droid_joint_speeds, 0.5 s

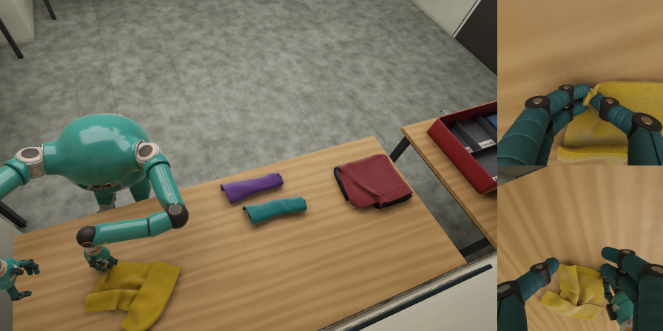R joints 137 58 -68 72 108 -106 -129, 587 -133 983, 0 14 -99, -100 -1 0, 50, tips 0 -34 146, 12 33 147, -12 33 147. L joints 124 53 -72 109 91 -90 -14, 504 44 818, 15 -4 -99, 13 99 -2, 0, tips 0 19 144, 12 4 143, -12 3 145. Torso joints 280. Base. Camera 914 466 2130, -54 13 -83, 12 99 8

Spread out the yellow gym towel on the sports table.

[0.00, 0.00, 0.00, 0.00, 0.00, 0.00, 0.00, 0.60, 0.000, 0.000, 0.000, 0.000, 0.000, 0.000, 0.000, 0.000, 0.000, 0.07, 0.04, 0.06, 0.16, 0.08, -0.07, 0.14, 1.00, 0.000, 0.000, 0.000, 0.000, 0.000, 0.000, 0.000, 0.000, 0.000, 0.000, 0.000, 0.000, 0.000]
